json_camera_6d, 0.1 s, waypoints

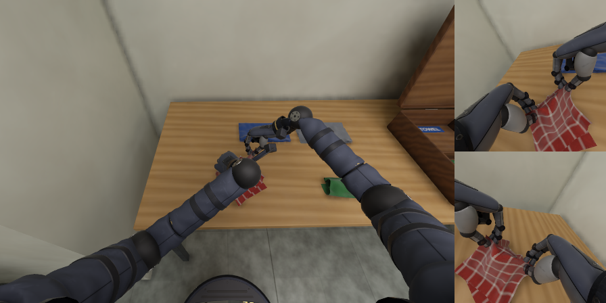R 97 3 723, -19 77 61, -83 -46 32, 0, tips 16 40 123, 23 55 125, 6 55 124, -10 43 56, -22 42 51. L 29 67 669, 18 47 87, 61 64 -47, 0, tips 16 -39 123, 24 -55 125, 6 -54 124, -11 -43 56, -22 -42 51. Base. Head 0 50. Camera 681, 0 -64 -77
{"right": {"position": [0.097, 0.003, 0.723], "rotation": [-0.527, 0.442, -0.726, -0.829, -0.456, 0.324], "gripper": 0.000, "thumb": [0.016, 0.040, 0.123], "index": [0.023, 0.055, 0.125], "middle": [0.006, 0.055, 0.124], "ring": [-0.010, 0.043, 0.056], "little": [-0.022, 0.042, 0.051]}, "left": {"position": [0.029, 0.067, 0.669], "rotation": [0.774, -0.611, 0.166, 0.606, 0.640, -0.472], "gripper": 0.000, "thumb": [0.016, -0.039, 0.123], "index": [0.024, -0.055, 0.125], "middle": [0.006, -0.054, 0.124], "ring": [-0.011, -0.043, 0.056], "little": [-0.022, -0.042, 0.051]}, "base": [0.000, 0.000, 0.000], "head": [0.000, 0.872]}

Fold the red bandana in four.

{"right": {"position": [0.097, -0.019, 0.697], "rotation": [-0.528, 0.438, -0.727, -0.829, -0.452, 0.330], "gripper": 0.001, "thumb": [0.017, 0.050, 0.120], "index": [0.022, 0.050, 0.123], "middle": [0.005, 0.051, 0.123], "ring": [-0.011, 0.043, 0.056], "little": [-0.022, 0.042, 0.051]}, "left": {"position": [0.028, 0.045, 0.643], "rotation": [0.773, -0.611, 0.171, 0.607, 0.632, -0.482], "gripper": 0.000, "thumb": [0.017, -0.050, 0.119], "index": [0.022, -0.049, 0.123], "middle": [0.005, -0.050, 0.122], "ring": [-0.010, -0.043, 0.056], "little": [-0.021, -0.041, 0.051]}, "base": [0.000, 0.000, 0.000], "head": [0.000, 0.875]}
